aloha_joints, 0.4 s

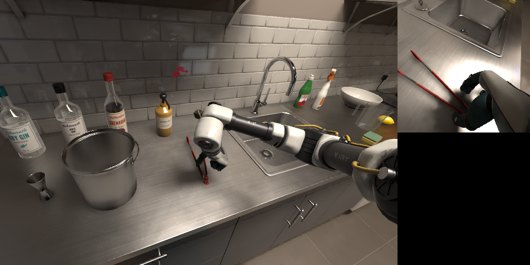R joints 2 60 107 -145 111 -31, 348 -454 965, 38 -3 -92, -66 -71 -25, 50, tips 15 16 124, 23 80 125, 7 80 125, -10 40 66, -21 39 59. Torso joints 430. Camera 227 36 1469, 26 -77 -59, -92 -38 9
[0.031, 1.042, 1.870, -2.527, 1.936, -0.547, 0.52, 0.015, 0.016, 0.124, 0.023, 0.080, 0.125, 0.007, 0.080, 0.125, -0.010, 0.040, 0.066, -0.021, 0.039, 0.059, 0.430]

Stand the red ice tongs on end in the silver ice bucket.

[0.039, 0.936, 1.814, -2.666, 1.932, -0.631, 0.50, 0.015, 0.015, 0.125, 0.024, 0.079, 0.126, 0.007, 0.079, 0.125, -0.010, 0.040, 0.066, -0.021, 0.039, 0.060, 0.430]
